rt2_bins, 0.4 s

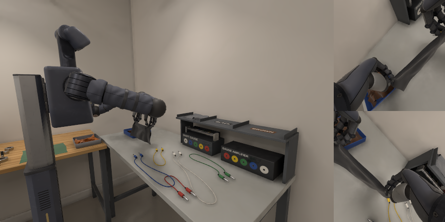R 496 6 157, -23 -5 -97, 96 18 -24, 0, tips 17 42 123, 21 56 125, 4 55 125, -12 50 122, -28 51 109. L 498 210 157, -23 4 -97, -96 16 23, 0, tips 15 -43 122, 21 -55 126, 4 -53 124, -13 -49 121, -27 -51 110. Base. Camera -33 -955 432, 58 80 -15, 81 -59 -2

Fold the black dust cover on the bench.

0 94 128 127 126 141 128 255 128 128 128 128 128 128 128 128 128 128 128 128 128 128 128 91 127 128 131 141 128 255 128 128 128 128 128 128 128 128 128 128 128 128 128 128 128 128 128 128
